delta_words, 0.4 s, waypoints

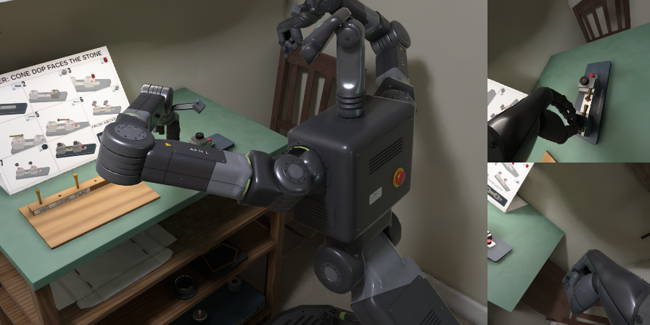R 143 557 1432, 0 100 0, -72 0 69, 0, tips 22 44 80, 18 48 125, 6 44 75, -10 40 66, -22 38 59. L -187 736 1191, -1 100 0, 0 0 -100, 16, tips 18 -30 124, 25 -62 126, 6 -61 125, -10 -43 56, -22 -41 51. Camera 810, 1 55 83, 100 -2 0

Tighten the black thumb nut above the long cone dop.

R up 1 tipaway 0t500500500i500501500m500499500r500500501l500500500 L right 1 near 1 cw 32 tipright 1 close 15t495488496i498511496m500506497r500501500l501500500
